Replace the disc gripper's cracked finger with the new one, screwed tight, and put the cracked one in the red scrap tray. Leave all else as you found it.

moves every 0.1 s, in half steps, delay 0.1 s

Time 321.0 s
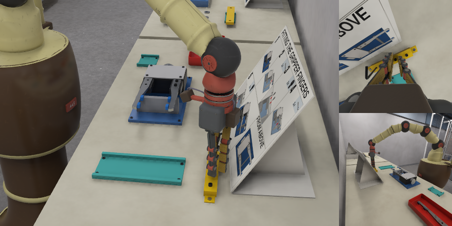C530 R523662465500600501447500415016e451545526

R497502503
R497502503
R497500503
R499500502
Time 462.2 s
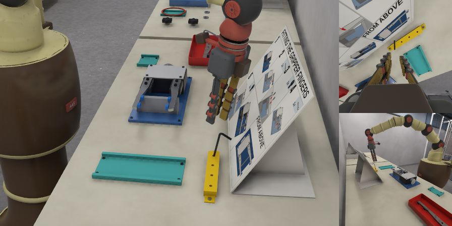C530 R525637483486598513435500424026e453534535

R517510486500502500500
R508506494
R503508500
R499506504
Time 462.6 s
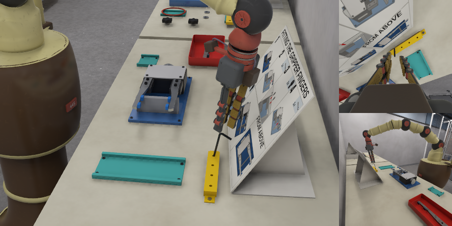C530 R529640480486598513434501425026e456542532

R496504505
R496502505
R497502503
R499500504
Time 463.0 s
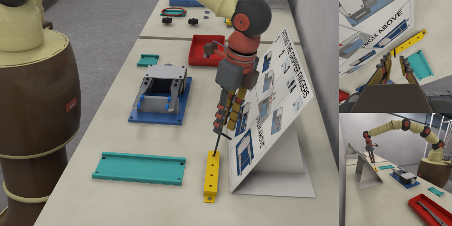C530 R529641480486598513434501425026e457542532

R499500504
hold
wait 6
R498496506
hold
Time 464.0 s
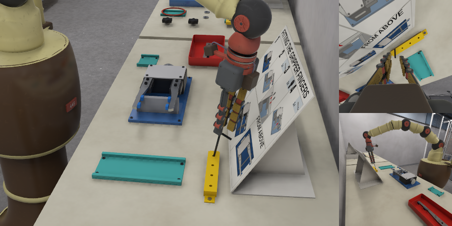C530 R529642481486598513434501425026e457542532

hold
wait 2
R497498503
R497502503
R499506504
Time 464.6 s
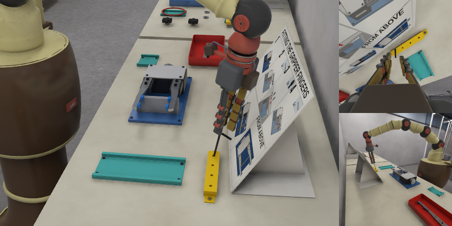C530 R529642481486598513434501425026e457542532

R499508504502500501492
R497508503
R499508502
R497508503
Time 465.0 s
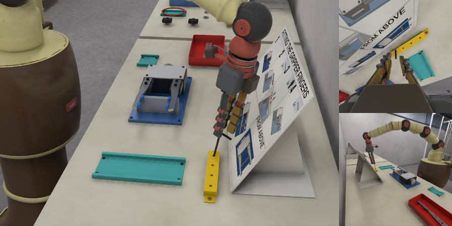C530 R529645481485598514434501425026e457544531

R496506505
R496506505
R496504505
R496502505
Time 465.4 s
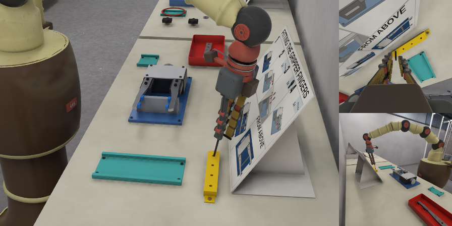C530 R529647481485598514434501425018e458545531

R497500503
R499498502
hold
hold
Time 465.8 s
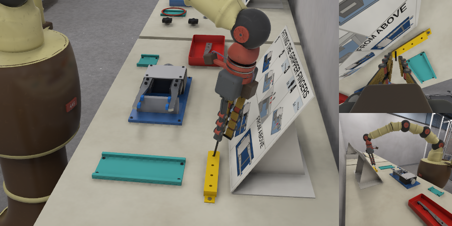C530 R529648482485598514434501425018e458545531

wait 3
R499496502
hold
R497496500
hold
R496496502501500498482
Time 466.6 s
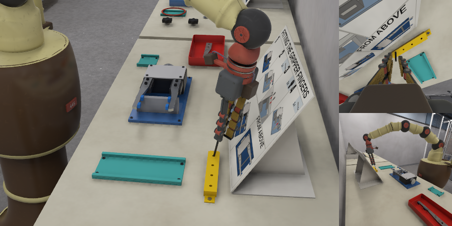C530 R529648481486598514434501425018e458545531

hold
hold
hold
hold
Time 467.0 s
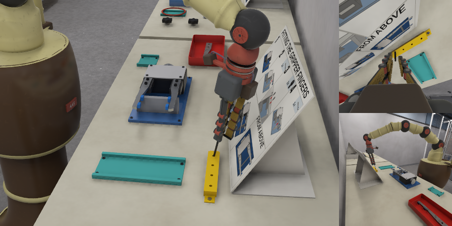C530 R529648481486598514434502424018e457545531

hold
hold
hold
hold
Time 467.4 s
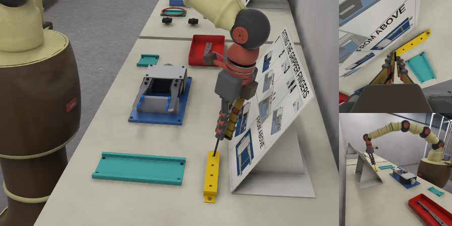C530 R529648481486598514434502425004e457545531

hold
hold
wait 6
R499494502
R499492502
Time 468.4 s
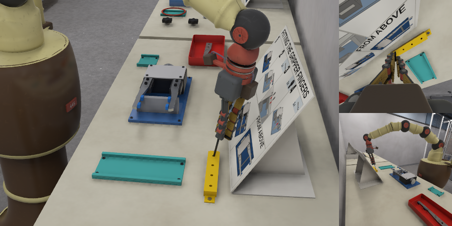C530 R529648481486598514434502425004e457545531

R499492502
R499490502
R499486502
R502484501
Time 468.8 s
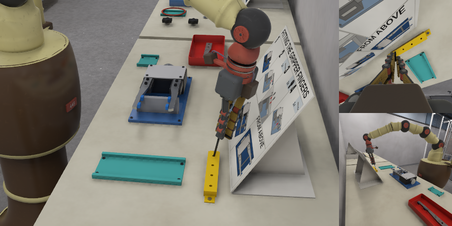C530 R529647481486598514434502425004e458545531

R500484503
R500486503
R499484502
R499486502
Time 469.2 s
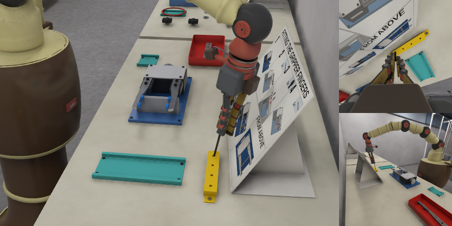C530 R529644481486598514434502425004e457544531

R500484500
R499486502
R499486502
R500486503
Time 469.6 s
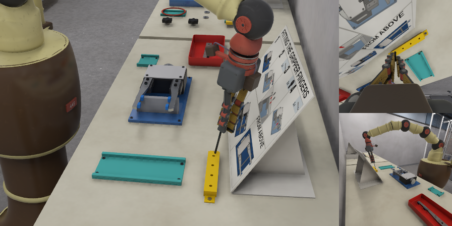C530 R530642480486598514434502425004e457544531

R502484501
R499486502
hold
R497496503
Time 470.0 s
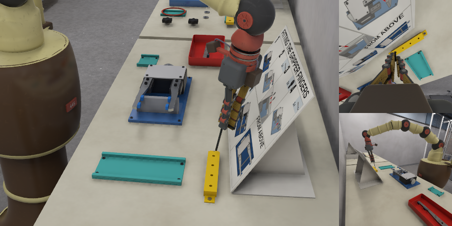C530 R530640480486598514434502425004e457544531

hold
hold
hold
R495490503498498499500
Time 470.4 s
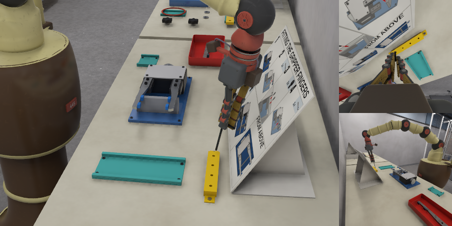C530 R530640480486598514434502425004e457544531

R493484505498494499500
R492476506497490497500
R491472511496488499500
R490468512496486499500
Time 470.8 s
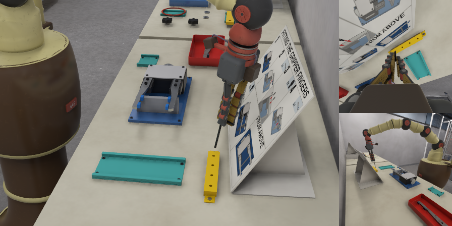C530 R529637481487598512438501421004e456540532

R487468513497484497500
R486470514497482497500
R485474516497480497500
R483478517497476497500
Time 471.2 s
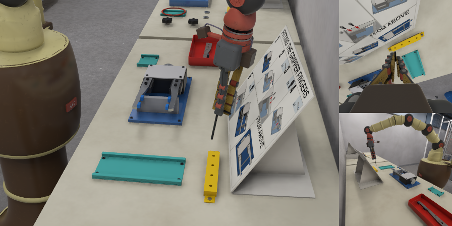C530 R527631483487599508449500414004e453532536

R479480519500472497500
R477480522501470498500
R477482525501468498500
R477482528500466497500
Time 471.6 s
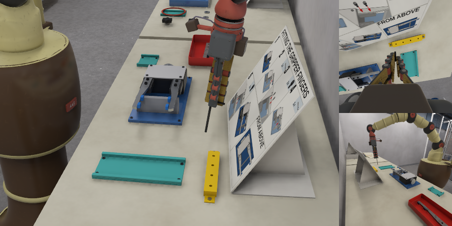C530 R523628487488599505468500405004e449524540

R479482529500464497500
R477482531501464498500
R477482531501462498500
R476484529503462497500
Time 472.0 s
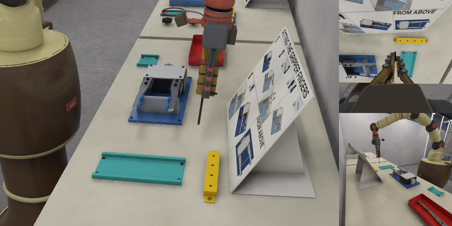C530 R518625493489599502495501400004e444516545

R475486531501464496500
R476486529500464497500
R475486531501462498500
R476490532501462498500
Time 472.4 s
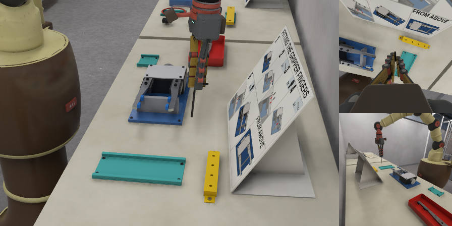C530 R513622499492600499523501403004e439509551

R478490533500464497500
R476492535501464498500
R476494535503462497500
R476494535501462496500
